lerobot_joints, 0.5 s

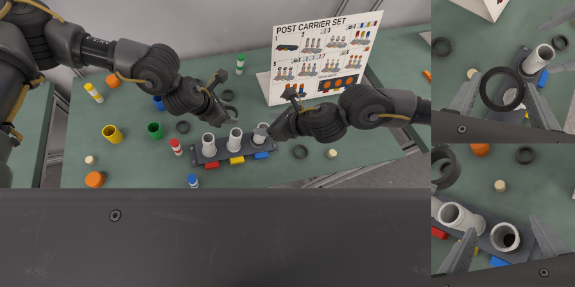R joints 62 52 -92 132 -37 -43 -85, 436 -162 154, 45 45 -77, 71 -70 0, 72. L joints 83 17 -108 117 -37 -35 -69, 456 -43 187, 30 -56 -77, -88 -47 -1, 57. Torso joints 919. Base. Camera 110 -1 712, 41 0 -91, 0 -100 0
{"right_j1.pos": 62.0, "right_j2.pos": 51.8, "right_j3.pos": -92.2, "right_j4.pos": 131.5, "right_j5.pos": -36.5, "right_j6.pos": -42.6, "right_j7.pos": -85.4, "right_grip.pos": 65, "left_j1.pos": 83.4, "left_j2.pos": 16.9, "left_j3.pos": -107.8, "left_j4.pos": 117.1, "left_j5.pos": -37.4, "left_j6.pos": -34.8, "left_j7.pos": -69.2, "left_grip.pos": 52, "t1.pos": 919.2, "forward.pos": 0.0, "left.pos": 0.0, "turn_left.pos": 0.0}

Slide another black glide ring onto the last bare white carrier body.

{"right_j1.pos": 66.0, "right_j2.pos": 35.2, "right_j3.pos": -92.3, "right_j4.pos": 116.8, "right_j5.pos": -47.9, "right_j6.pos": -52.8, "right_j7.pos": -58.4, "right_grip.pos": 79, "left_j1.pos": 79.3, "left_j2.pos": 22.6, "left_j3.pos": -111.7, "left_j4.pos": 132.6, "left_j5.pos": -41.4, "left_j6.pos": -53.0, "left_j7.pos": -58.2, "left_grip.pos": 43, "t1.pos": 919.3, "forward.pos": -0.2, "left.pos": 0.0, "turn_left.pos": 0.0}
